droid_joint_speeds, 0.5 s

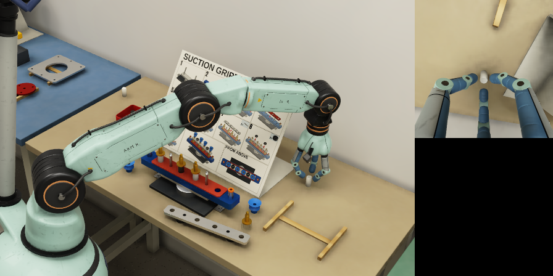R joints 18 51 41 4 78 -110, 620 -206 895, -1 1 -100, -3 100 1, 27, tips 0 -22 146, 18 10 146, -19 10 146. Torso joints 191. Base. Camera -428 -1112 1966, 49 65 -58, 81 -59 2

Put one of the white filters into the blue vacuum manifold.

[0.00, 0.02, 0.04, 0.00, -0.06, 0.00, 0.81, 0.000, 0.000, 0.000, 0.000, 0.000, 0.000, 0.000, 0.000, 0.000, 0.000, 0.000, 0.000, 0.000]
